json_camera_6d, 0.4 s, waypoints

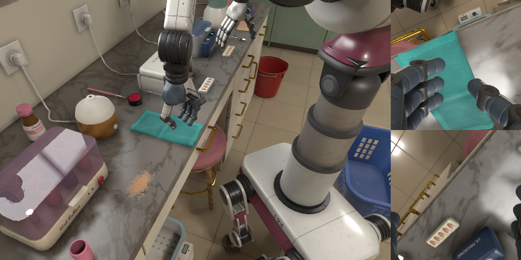R 166 -365 1093, 0 72 69, -92 27 -29, 126, tips 0 -75 145, 23 74 147, 0 74 147, -23 74 147. L -47 -27 811, 0 72 69, -74 46 -49, 26, tips 0 23 145, 23 -21 147, 0 -21 147, -23 -21 147. Camera 1403, 0 -72 -69
{"right": {"position": [0.166, -0.365, 1.093], "rotation": [0.395, 0.634, -0.664, -0.918, 0.269, -0.290], "gripper": 0.126, "thumb": [0.000, -0.075, 0.145], "index": [0.023, 0.074, 0.147], "middle": [0.000, 0.074, 0.147], "ring": [-0.023, 0.074, 0.147]}, "left": {"position": [-0.047, -0.027, 0.811], "rotation": [0.671, 0.513, -0.536, -0.742, 0.460, -0.488], "gripper": 0.026, "thumb": [0.000, 0.023, 0.145], "index": [0.023, -0.021, 0.147], "middle": [0.000, -0.021, 0.147], "ring": [-0.023, -0.021, 0.147]}}

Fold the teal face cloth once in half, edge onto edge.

{"right": {"position": [0.166, -0.365, 1.093], "rotation": [0.395, 0.634, -0.664, -0.918, 0.269, -0.290], "gripper": 0.126, "thumb": [0.000, -0.075, 0.145], "index": [0.023, 0.074, 0.147], "middle": [0.000, 0.074, 0.147], "ring": [-0.023, 0.074, 0.147]}, "left": {"position": [-0.038, -0.071, 0.778], "rotation": [0.703, 0.493, -0.512, -0.711, 0.482, -0.512], "gripper": 0.044, "thumb": [0.000, 0.032, 0.145], "index": [0.023, -0.030, 0.147], "middle": [0.000, -0.030, 0.147], "ring": [-0.023, -0.030, 0.147]}}
